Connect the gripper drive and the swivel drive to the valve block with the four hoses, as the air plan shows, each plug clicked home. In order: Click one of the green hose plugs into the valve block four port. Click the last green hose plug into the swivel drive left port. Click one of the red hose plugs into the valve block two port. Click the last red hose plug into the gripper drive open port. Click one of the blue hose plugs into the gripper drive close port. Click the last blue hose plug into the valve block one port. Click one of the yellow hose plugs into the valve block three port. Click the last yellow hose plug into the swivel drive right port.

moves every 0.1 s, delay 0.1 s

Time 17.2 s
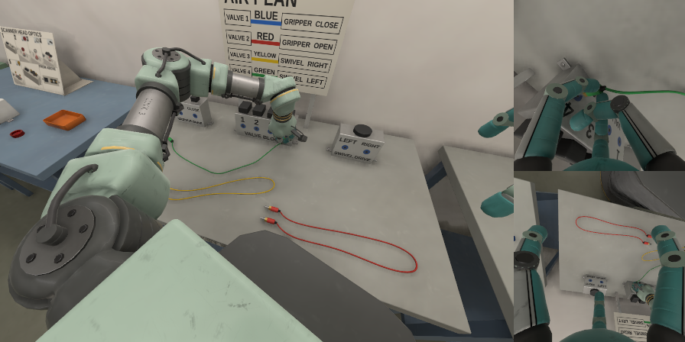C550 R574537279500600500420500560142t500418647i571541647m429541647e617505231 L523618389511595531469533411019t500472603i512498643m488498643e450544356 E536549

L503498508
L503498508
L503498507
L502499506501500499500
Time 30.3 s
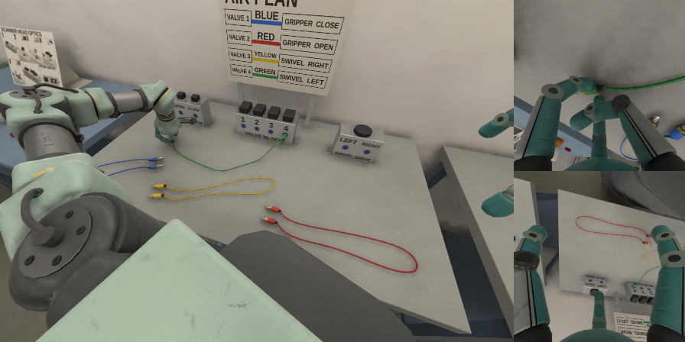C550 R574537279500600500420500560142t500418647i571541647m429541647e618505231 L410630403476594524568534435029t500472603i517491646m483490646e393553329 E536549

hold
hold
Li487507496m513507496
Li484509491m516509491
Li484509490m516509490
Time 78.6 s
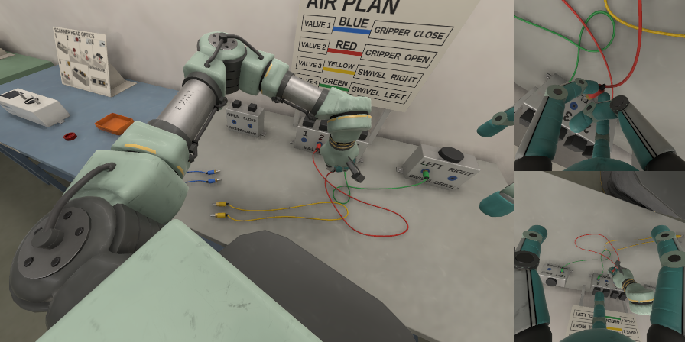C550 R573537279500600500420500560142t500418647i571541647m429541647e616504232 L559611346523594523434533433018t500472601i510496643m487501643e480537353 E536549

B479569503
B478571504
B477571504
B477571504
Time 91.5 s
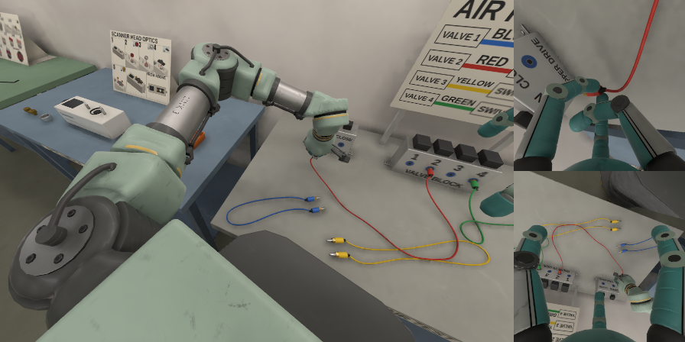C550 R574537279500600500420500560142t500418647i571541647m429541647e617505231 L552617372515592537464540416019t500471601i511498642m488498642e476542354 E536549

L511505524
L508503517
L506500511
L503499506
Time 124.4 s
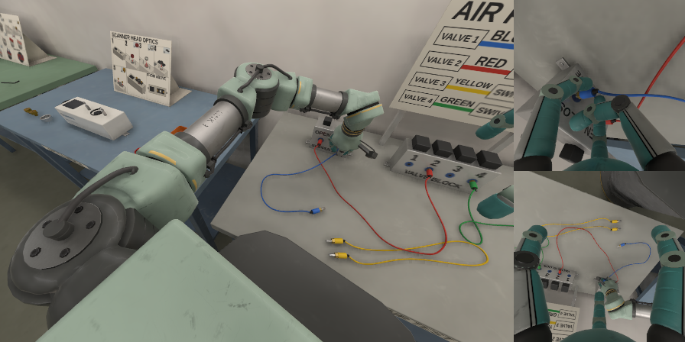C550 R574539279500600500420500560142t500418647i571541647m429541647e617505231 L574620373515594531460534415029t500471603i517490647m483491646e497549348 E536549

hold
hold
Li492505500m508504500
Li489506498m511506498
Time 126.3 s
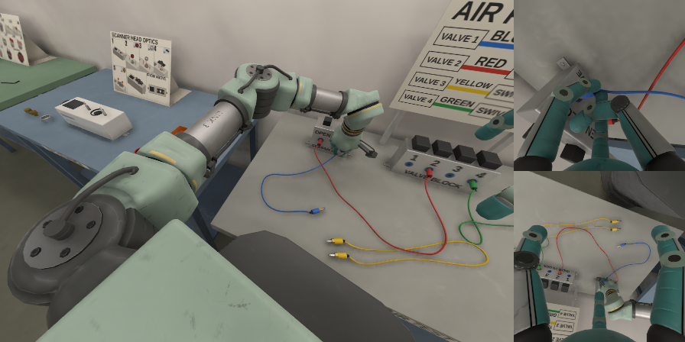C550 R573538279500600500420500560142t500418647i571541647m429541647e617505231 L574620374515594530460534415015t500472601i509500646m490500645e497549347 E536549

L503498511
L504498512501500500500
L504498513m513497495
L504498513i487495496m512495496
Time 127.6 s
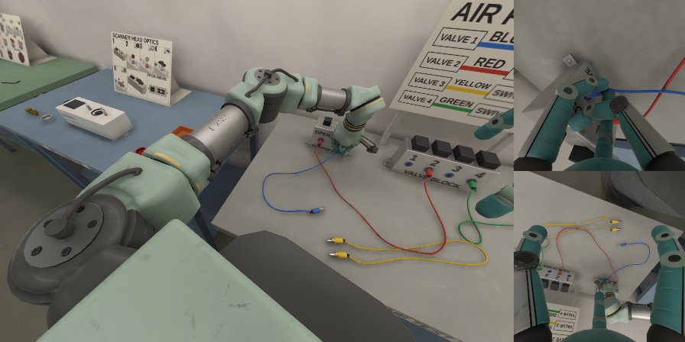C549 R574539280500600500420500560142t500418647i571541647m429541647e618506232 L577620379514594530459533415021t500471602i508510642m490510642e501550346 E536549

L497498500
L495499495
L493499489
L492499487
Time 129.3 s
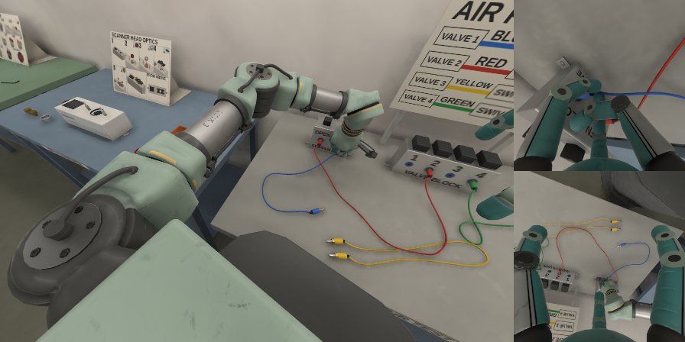C550 R573538279500600500420500560142t500418647i571541647m429541647e617505231 L574620374514594531460534415022t500472602i513498644m485492645e497549347 E536549

Li504494502
Li502495502
Lm501500501
Lt500500501i499499501
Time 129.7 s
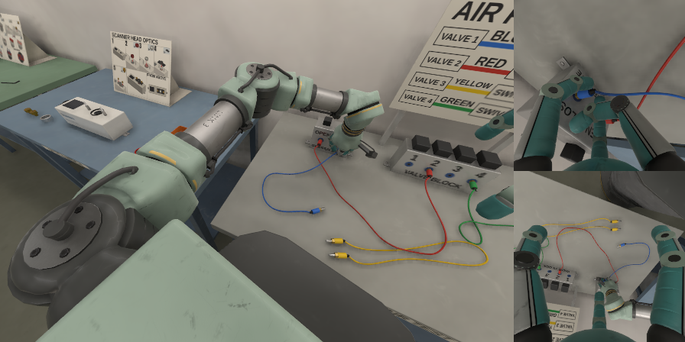C550 R574539279500600500420500560142t500418647i571541647m429541647e617505231 L574620374514594531460534415029t500472600i517491646m483491646e497549347 E536549

hold
Lt500500502
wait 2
L498495498
L497491495
L494483489
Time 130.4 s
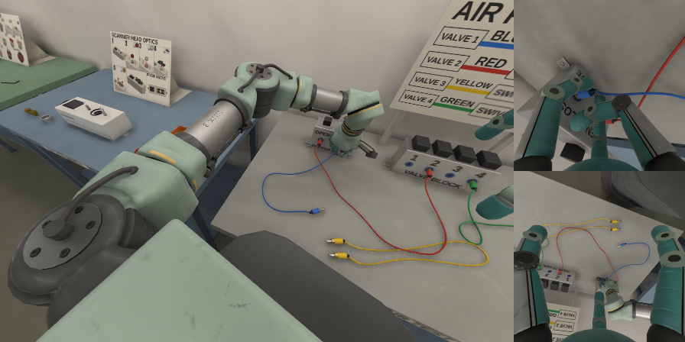C550 R574539279500600500420500560142t500418647i571541647m429541647e617505231 L574619373514594531460534415028t500472602i516491647m483491647e497548347 E536549

L490477481
L484473470500503500500
L477473459500508500500
L470479449500515500500
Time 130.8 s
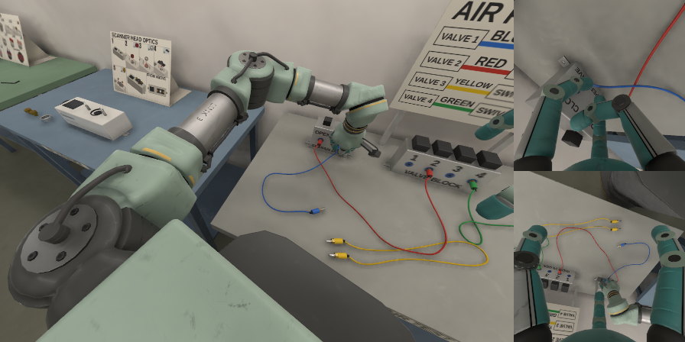C550 R573539279500600500420500560142t500418647i571541647m429541647e617505231 L570612366515594531457534416028t500472602i516491647m483491647e492542349 E536549

L464486442500522500500
L459494438500528501500e462495511
L457499436499532501500e462498510
L456502436499535501500e463501509
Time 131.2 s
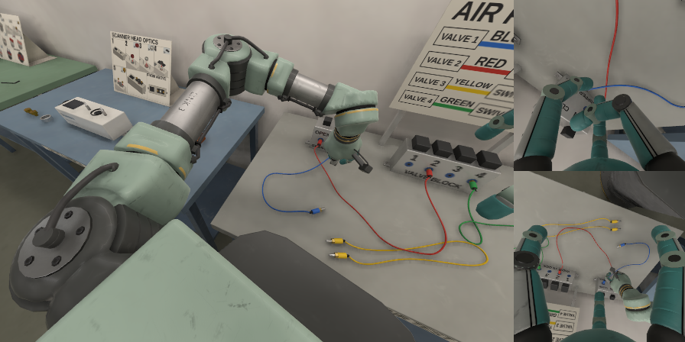C550 R574538279500600500420500560142t500418647i571541647m429541647e617505231 L559609347523594526437535431028t500472602i516491647m483491647e480538353 E536549

L457504436499536500500
L459510440499534500500
L464516445499531500500
L471522456499525501500
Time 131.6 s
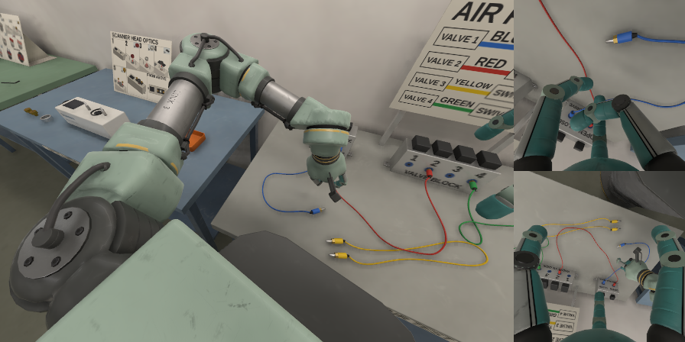C550 R574539279500600500420500560142t500418647i571541647m429541647e618505231 L546612328531594516416535458028t500472602i516491647m483491647e471538355 E536549

L478525467500519501500
L487523480500512500500
L492519489
L497511495
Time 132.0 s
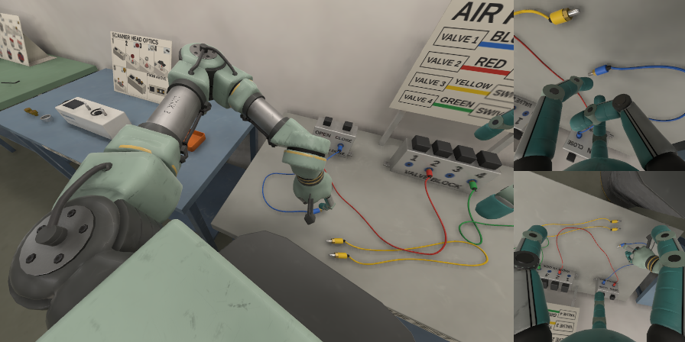C550 R574539279500600500420500560142t500418647i571541647m429541647e618505231 L541619320533594510410534473028t500472602i516491647m483491647e469543355 E536549

hold
hold
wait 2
L499504499500499500500
L499509498500497500500
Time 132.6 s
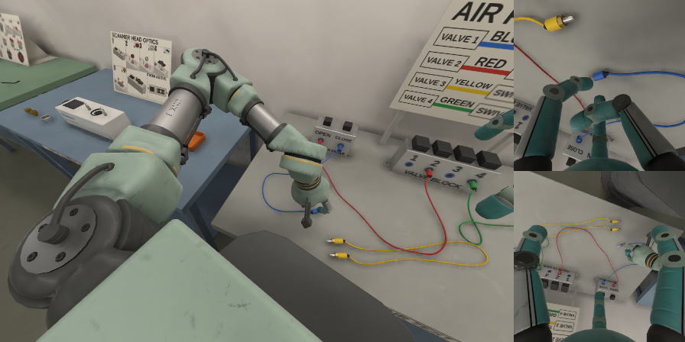C550 R574539279500600500420500560142t500418647i571541647m429541647e618505231 L541621320533594510410534474028t500472602i516491647m483491647e469545355 E536549

L499516497
L499519497500496500500
L499519498
L499517498
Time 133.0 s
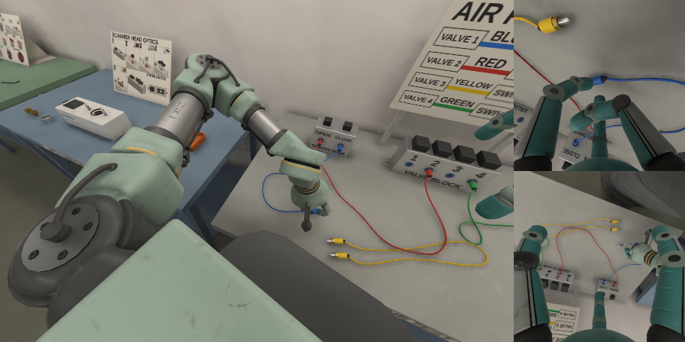C550 R574539279500600500420500560142t500418647i571541647m429541647e618505231 L541626319532594511411534471028t500472602i516491647m483491647e471549355 E536549

L499513499
L500509499500500500500
L499505499
hold
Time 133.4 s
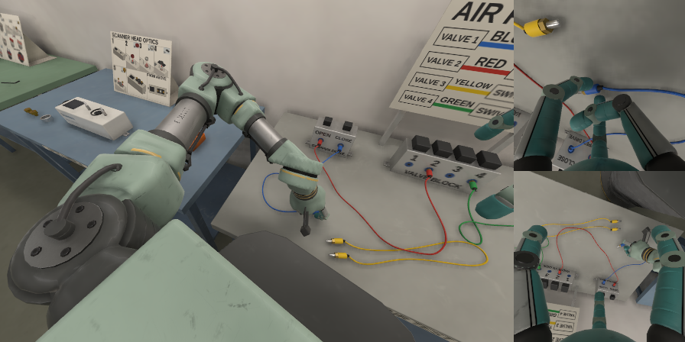C550 R574539279500600500420500560142t500418647i571541647m429541647e618505231 L540630319532594511411534470028t500472602i516491647m483491647e471552355 E536549

L499500499
hold
hold
Li485508493m514508494
Li484509491m516509491
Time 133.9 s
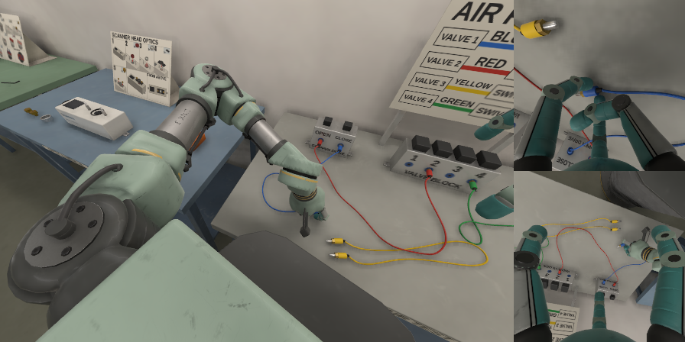C550 R574539279500600500420500560142t500418647i571541647m429541647e618505231 L540631319532594511411534470027t500472602i516491647m484491647e471552355 E536549

Li484509490m516509490
Li483507489m517506489
Li483504490m517504490
Lm517503491
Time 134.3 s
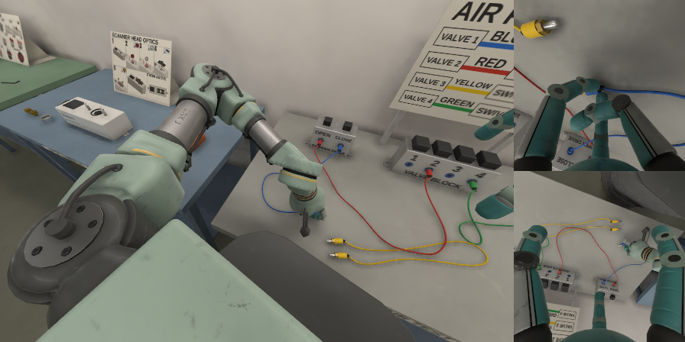C550 R574539279500600500420500560142t500418647i571541647m429541647e618505231 L540631319532594511411534470018t500472602i511499644m488498643e471552355 E536549

Li483502491
hold
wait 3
L500496499
L499492499
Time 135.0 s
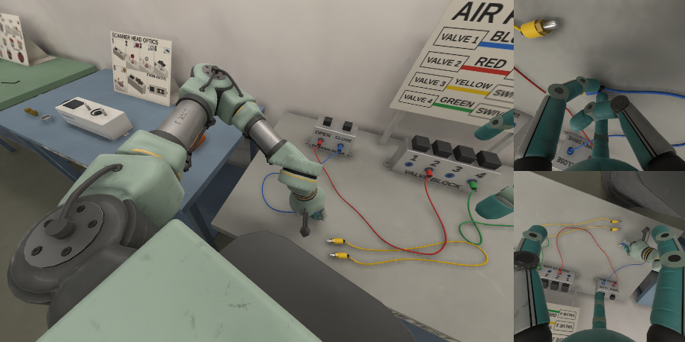C550 R574539279500600500420500560142t500418647i571541647m429541647e618505231 L540631319532594511411534470018t500472602i511499644m488498644e471552355 E536549

L499485500500499500500
L498478503500497500500
L495471509500493500500
L491467517500487500500
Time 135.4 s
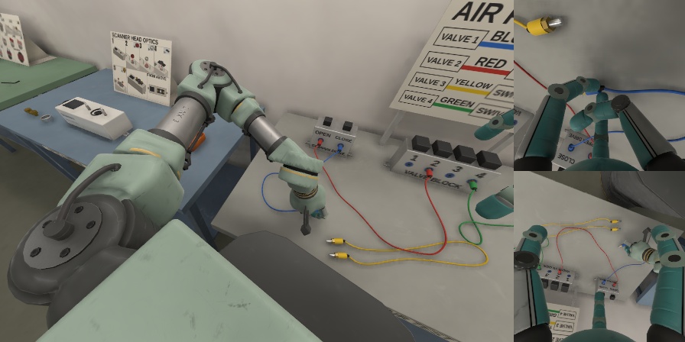C550 R574539279500600500420500560142t500418647i571541647m429541647e618505231 L540628319532594511411534469018t500472602i511499644m488498644e471550355 E536549

L485467528500479500500
L480469538501472499500
L477475546501466499500
L474482551501463500500
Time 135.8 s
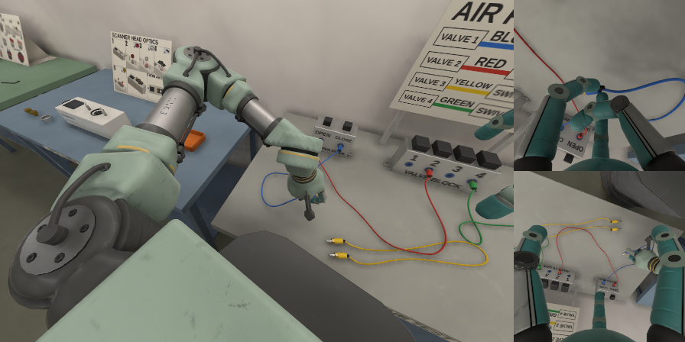C550 R574539279500600500420500560142t500418647i571541647m429541647e618505231 L536617329529594519421534450018t500472602i511499644m488498644e462541356 E536549

L473489555501460500500
L473494557501459500500
L473496558501458500500
L474497558501458500500
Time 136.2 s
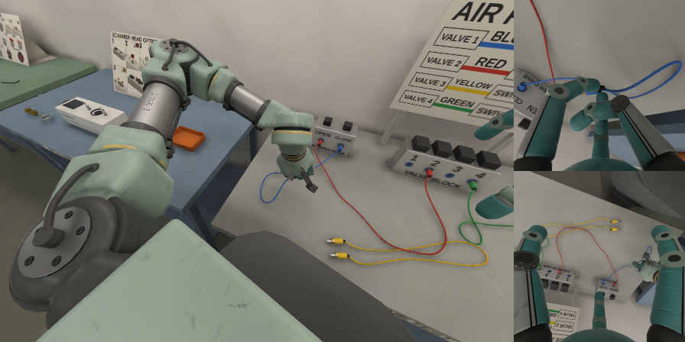C550 R574539279500600500420500560142t500418647i571541647m429541647e618505231 L527613347519594529449535421018t500472602i511499644m488498644e453540356 E536549

L476496554501461500500
L478496548501466500500
L483496537501474500500
L487496526501481500500
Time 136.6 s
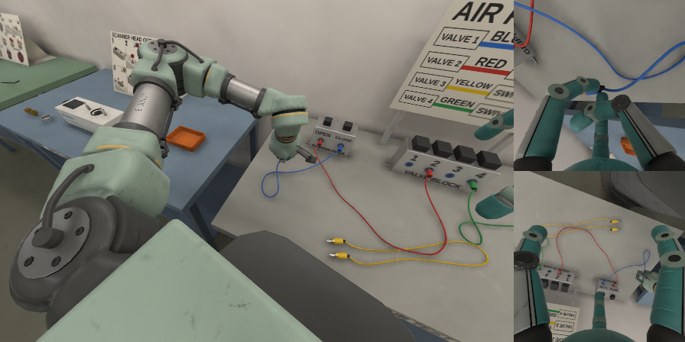C550 R574539279500600500420500560142t500418647i571541647m429541647e618505231 L520613364505594535486535408018t500472602i511499644m488498644e449540355 E536549

L493497515501489500500
hold
hold
hold
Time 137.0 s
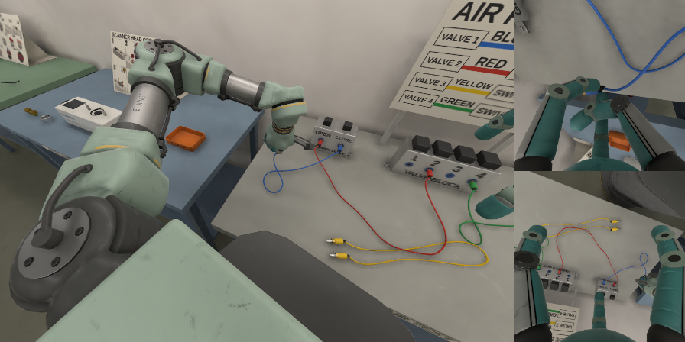C550 R574539279500600500420500560142t500418647i571541647m429541647e618505231 L517612369500593536498536407018t500472602i511499644m488498644e449540355 E536549

L500498499501500500500
hold
hold
hold
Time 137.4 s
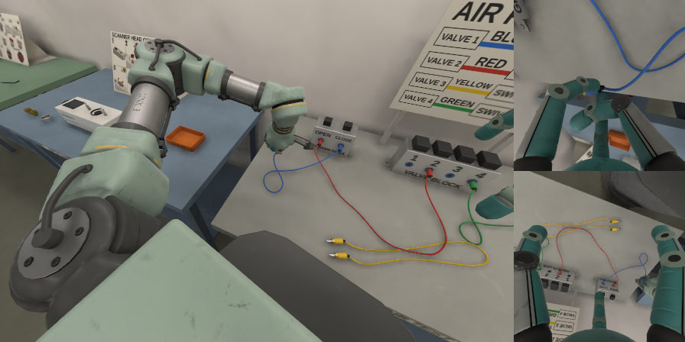C550 R574539279500600500420500560142t500418647i571541647m429541647e618505231 L517612370500593536498536407018t500472602i511499644m488498644e449540355 E536549

hold
hold
L500499498
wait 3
L500498499
B501495497
B502486492
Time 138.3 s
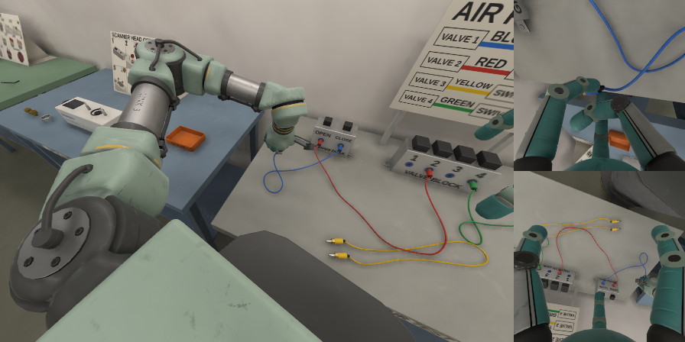C550 R574539279500600500420500560142t500418647i571541647m429541647e618505231 L517612369500593536498536407018t500472602i511499644m488498644e450540355 E536549

B503476486
B505466481
B506456475
B507447470
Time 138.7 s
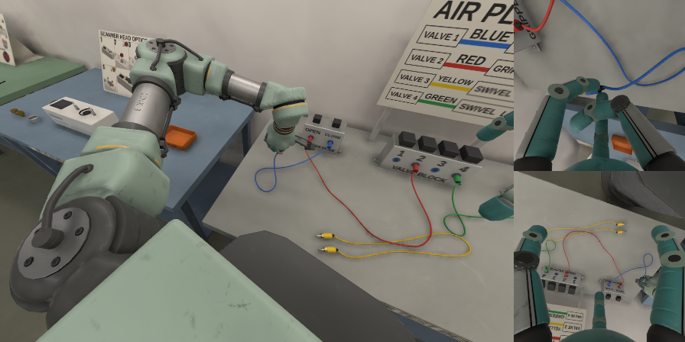C550 R575538279500600500420500560142t500418647i571541647m429541647e622506227 L518612369501593536498536407018t500472602i511499644m488498644e455540354 E537549

B507441466
B508436463
B508431461
B508428459
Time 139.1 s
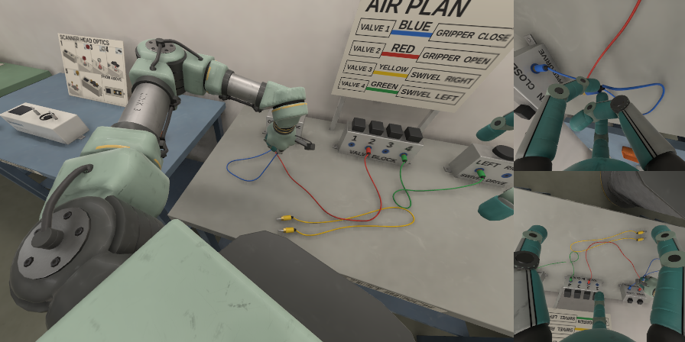C550 R574539279500600500420500560142t500418647i571541647m429541647e621505227 L517612369500593536498536407018t500472602i511499644m488498644e454540354 E536549

B508426458
B509427457
B509428459
B508432461
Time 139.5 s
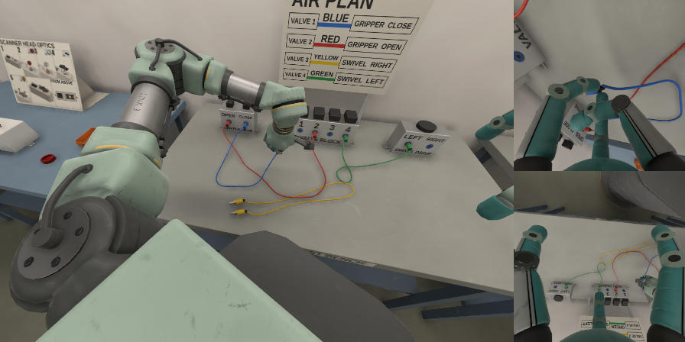C550 R574539279500600500420500560142t500418647i571541647m429541647e621505228 L517612369500593537498537407018t500472602i511499644m488498644e453540354 E536549

B507437464
B507444467
B506451472
B505459477
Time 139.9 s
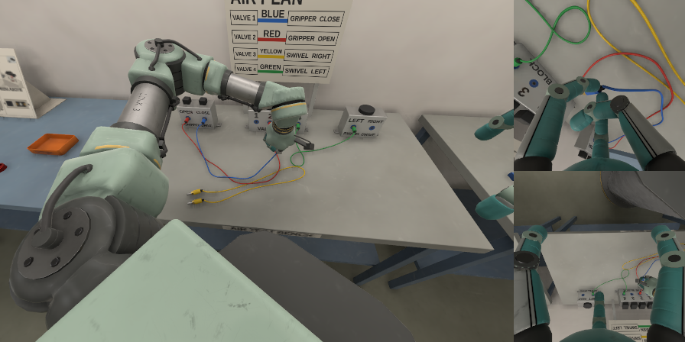C550 R573539279499600500420499560142t500418647i571541647m429541647e619505229 L517612369500593537498537407018t500472602i511499644m488498644e451540355 E536549

B504468482
B503479487
B502489494
hold
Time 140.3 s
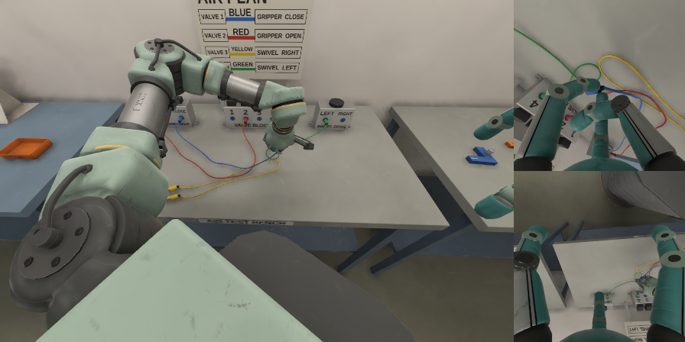C550 R573539279499600500420499560142t500418647i571541647m429541647e616505232 L516612370500593537498537407018t500472602i511499644m488498644e447540356 E536549

hold
hold
hold
L502498498500500500500
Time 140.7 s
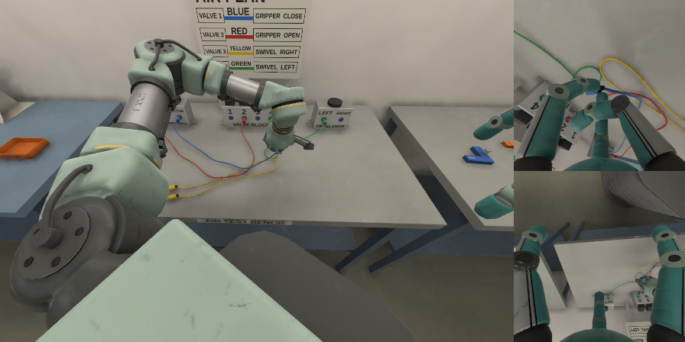C550 R574539279500600500420500560142t500418647i571541647m429541647e618505231 L517612369501593536498536407018t500472602i511499644m488498644e449540355 E536549

hold
hold
hold
L494499503
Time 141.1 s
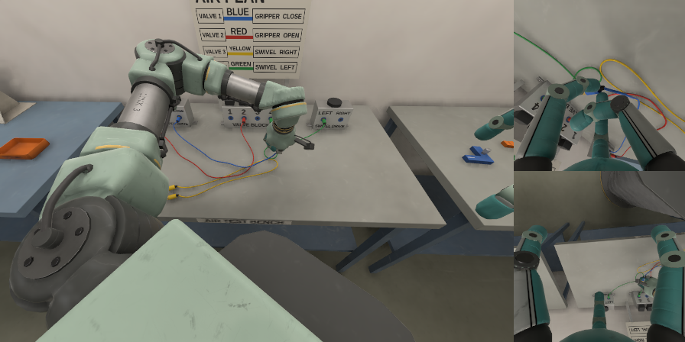C550 R574539279500600500420500560142t500418647i571541647m429541647e618505231 L517612369500593536498536407018t500472602i511499644m488498644e449540355 E536549

L487499507
L476500515501500500500
L465500522502501500500
L453501530
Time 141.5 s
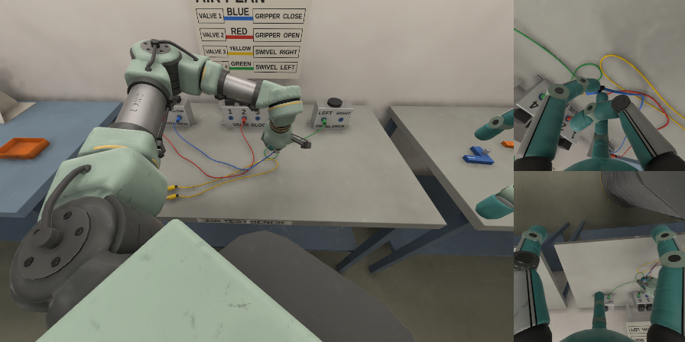C550 R574539279500600500420500560142t500418647i571541647m429541647e618505231 L513612372501593537498537407018t500472602i511499644m488498644e443541354 E536549

L444501536502501500500
L439501540502501500500
L437501541503502500500
L438501541
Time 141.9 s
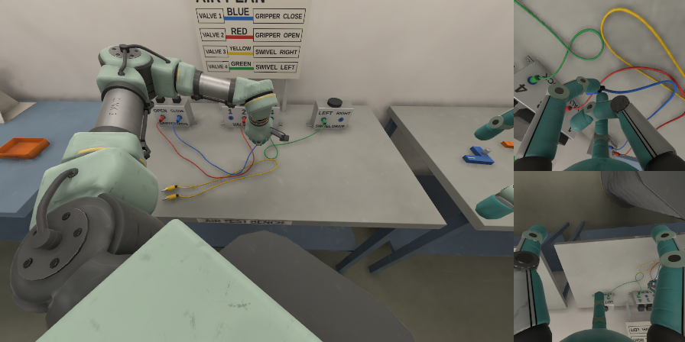C550 R574539279500600500420500560142t500418647i571541647m429541647e618505231 L496613384501592538497538408018t500472602i511499644m488498644e425543350 E536549

L439502541503501500500
L444504541503501500500
L451507541
L464509541502501500500
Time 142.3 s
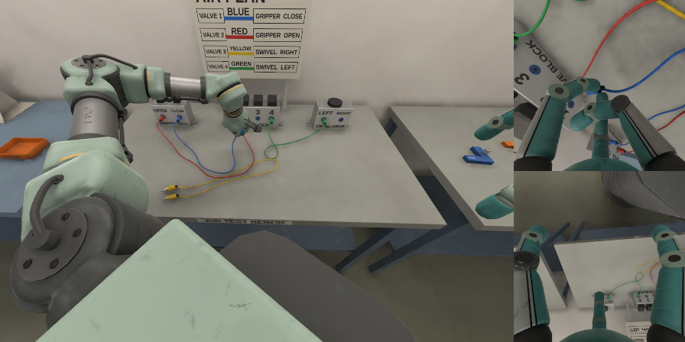C550 R574539279500600500420500560142t500418647i571541647m429541647e618505231 L478615398502591541495541409018t500472602i511499644m488498644e413546344 E536549

L475511540
L487510536
L494508530
L499504522
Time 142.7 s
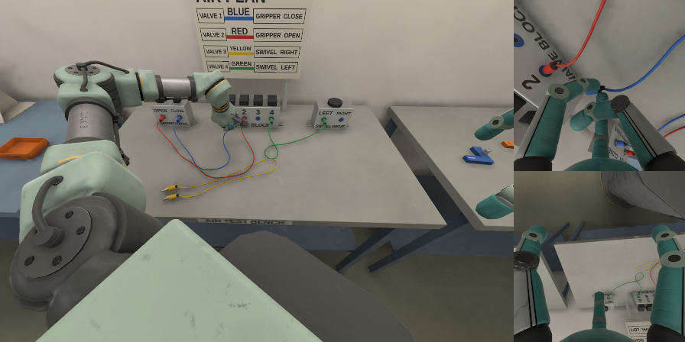C550 R574539279500600500420500560142t500418647i571541647m429541647e618505231 L469618410502591541495541409018t500472602i511499644m488498644e414548345 E536549

L500501514
L500499507
hold
R500499498
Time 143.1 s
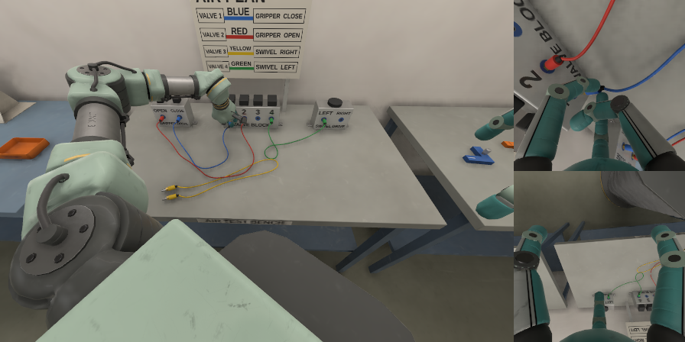C550 R574539279500600500420500560142t500418647i571541647m429541647e618505231 L469620415502591542495542409018t500472602i511499644m488498644e416548346 E536549

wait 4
L501498498
hold
hold
L501497501500499500500
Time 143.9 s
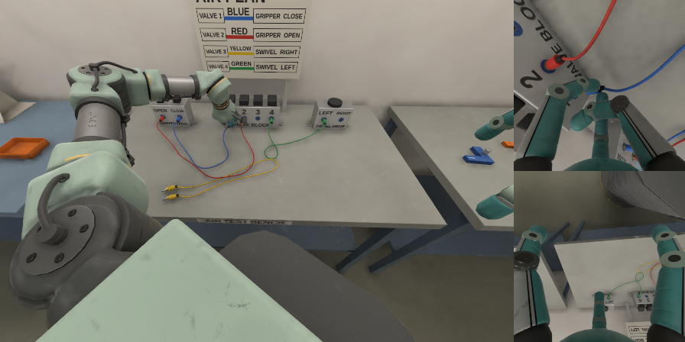C550 R574539279500600500420500560142t500418647i571541647m429541647e618505231 L469620415502591542495542409018t500472602i511499644m488498644e416548346 E536549

L501497504499498500500
L501497507498497500500
L501498509498497500500
L501498510
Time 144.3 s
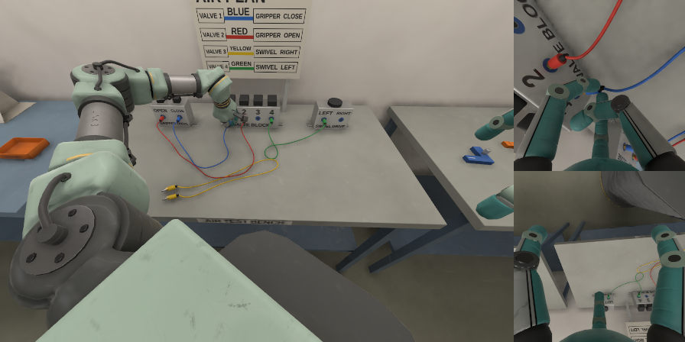C550 R574539279500600500420500560142t500418647i571541647m429541647e618506231 L470619417501591540497540409018t500472602i511499644m488498644e418548347 E536549

L501498509
L500498509
L500498509
L500497508
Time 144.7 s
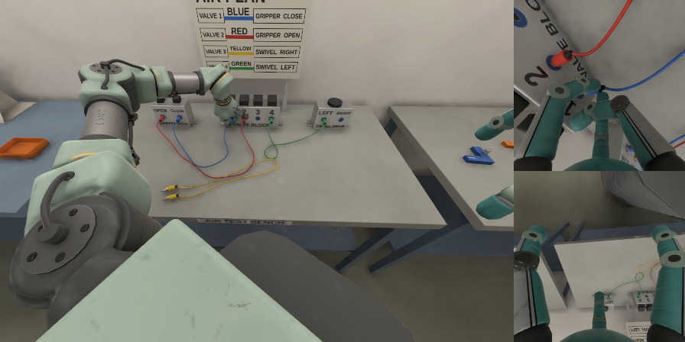C550 R574539279500600500420500560142t500418647i571541647m429541647e618505231 L470620421501592539498539408018t500472602i511501643m488500643e421548348 E536549

L501497508
hold
Lt500500498
L500498498t500500499
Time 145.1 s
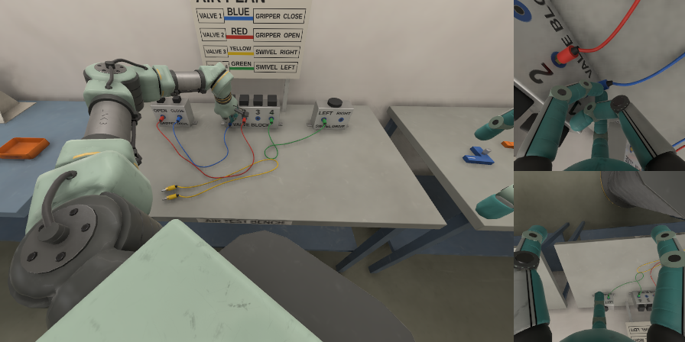C550 R574539279500600500420500560142t500418647i571541647m429541647e618505231 L470619423501592540498540408010t500472602i505500640m494500640e422548349 E536549

hold
Lt500500501
Lt500500501
Lt500500501
Li495498501m505499501
